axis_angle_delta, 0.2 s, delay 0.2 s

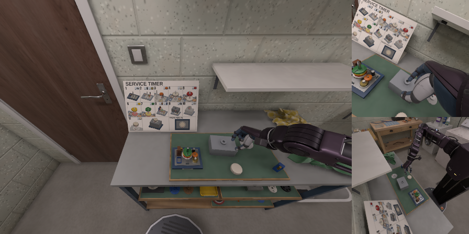R 437 -152 176, -7 31 -95, 97 24 0, 17, tips 13 19 105, 13 60 106, 6 36 62, -8 34 55, -18 33 50. Base. Camera 130 16 574, 70 17 -70, 23 -97 0

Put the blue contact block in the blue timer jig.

position: 0.9 -13.3 -0.5; rotation: -0.43 -0.16 0.89 13.6; gripper: 1.7; thumb: 0.0 0.0 0.0; index: 0.0 0.0 0.0; middle: 0.0 0.0 -0.1; ring: 0.0 0.0 0.0; little: 0.0 0.0 -0.1
base: 0.0 0.0 0.0
